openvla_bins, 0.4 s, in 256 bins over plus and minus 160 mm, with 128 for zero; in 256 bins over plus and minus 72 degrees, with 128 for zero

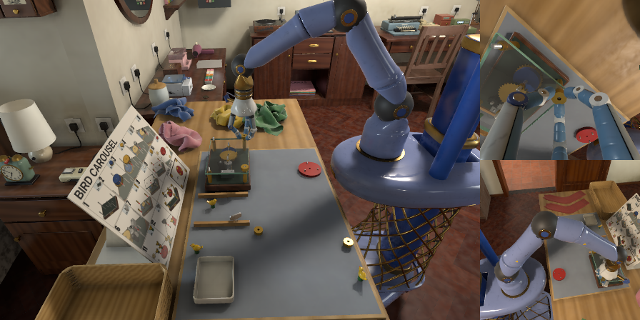R 16 -93 1062, 2 81 58, 98 -15 16, 19, tips 0 -17 146, 14 8 146, -16 9 146. Base. Camera 648, -3 -81 -58

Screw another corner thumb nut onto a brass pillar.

128 128 128 128 125 126 9 128 119 132 135 134 132 120 134 132 128 128 128
